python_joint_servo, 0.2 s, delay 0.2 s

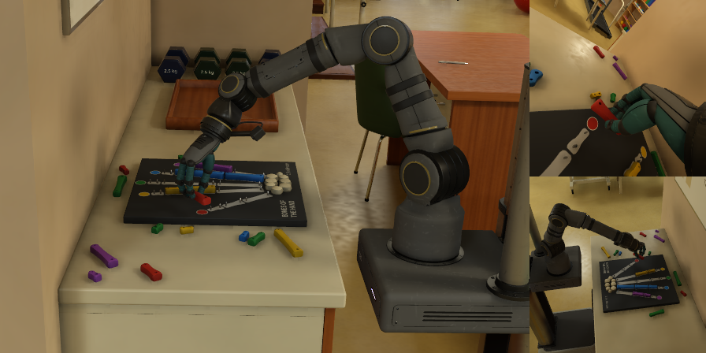R joints 52 23 34 101 34 45 -86, 511 -72 58, 6 4 -100, 74 67 7, 11, tips 13 27 105, 18 50 105, 3 50 106. Torso joints 513. Base. Camera 466 1422 658, -6 -93 -35, -100 5 4
arm.servo_j([0.909, 0.397, 0.596, 1.769, 0.594, 0.782, -1.494])
arm.gripper.move(0.011)
arm.move_thumb(0.013, 0.027, 0.105)
arm.move_index(0.018, 0.050, 0.105)
arm.move_middle(0.003, 0.050, 0.106)
torso.move(0.513)
base.move(0.000, 0.000, 0.000)

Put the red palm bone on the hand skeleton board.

arm.servo_j([0.955, 0.475, 0.586, 1.655, 0.520, 1.079, -1.751])
arm.gripper.move(0.000)
arm.move_thumb(0.014, 0.038, 0.102)
arm.move_index(0.017, 0.045, 0.104)
arm.move_middle(0.004, 0.045, 0.104)
torso.move(0.512)
